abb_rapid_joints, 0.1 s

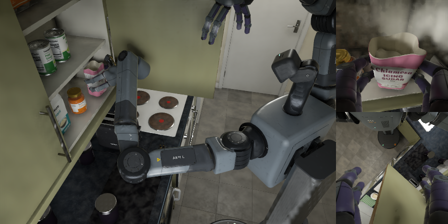R joints 165 8 -101 68 162 -115 -19, 365 75 875, 0 0 -100, 0 100 0, 151, tips 22 -87 176, 22 87 176, -22 87 176, -22 -87 176. L joints 84 75 -59 103 -143 81 -32, 736 509 603, 72 55 -43, 61 -80 -1, 79, tips 22 54 176, 22 -44 175, -22 -46 176, -22 52 176. Torso joints 893. Camera -301 740 1278, 64 -39 -66, -52 -85 0
T_ROB_R: MoveAbsJ [165.0,7.9,-101.0,68.4,162.0,-115.2,-19.2], vmax, fine, tool0;
T_ROB_R: g_MoveTo 151.3;
T_ROB_R: Set_thumb [22.1,-87.4,176.0];
T_ROB_R: Set_index [22.1,87.2,176.1];
T_ROB_R: Set_middle [-22.1,87.2,176.1];
T_ROB_R: Set_ring [-22.1,-87.2,176.1];
T_ROB_L: MoveAbsJ [83.6,74.8,-59.5,103.5,-142.7,81.3,-32.4], vmax, fine, tool0;
T_ROB_L: g_MoveTo 79.0;
T_ROB_L: Set_thumb [21.7,54.0,175.7];
T_ROB_L: Set_index [22.1,-44.2,175.5];
T_ROB_L: Set_middle [-22.1,-45.5,175.6];
T_ROB_L: Set_ring [-22.1,52.5,176.1];
Set_torso [892.9];

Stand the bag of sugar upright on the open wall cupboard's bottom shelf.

T_ROB_R: MoveAbsJ [165.3,8.2,-101.0,68.9,162.2,-115.1,-19.1], vmax, fine, tool0;
T_ROB_L: MoveAbsJ [82.7,74.8,-59.7,101.8,-143.3,78.7,-32.5], vmax, fine, tool0;
T_ROB_L: g_MoveTo 64.2;
T_ROB_L: Set_thumb [22.1,33.5,173.1];
T_ROB_L: Set_index [22.1,-15.0,168.8];
T_ROB_L: Set_middle [-22.1,-12.0,166.9];
T_ROB_L: Set_ring [-22.1,16.4,169.1];
